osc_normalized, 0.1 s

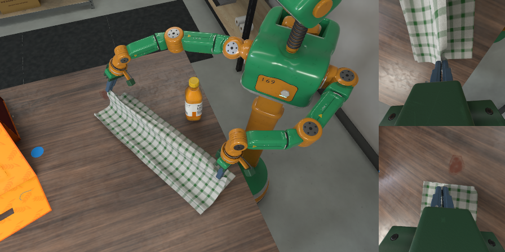R 271 -655 122, 18 -42 -89, -91 28 -31, 3. L 424 -66 119, 14 -9 -99, -94 30 -16, 2. Camera 797 -2 1043, -47 -23 -85, -44 90 0

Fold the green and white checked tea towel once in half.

[0.000, 0.000, 0.000, 0.000, 0.000, 0.000, 0.87, 0.002, 0.003, -0.002, 0.000, 0.000, 0.000, 0.94]
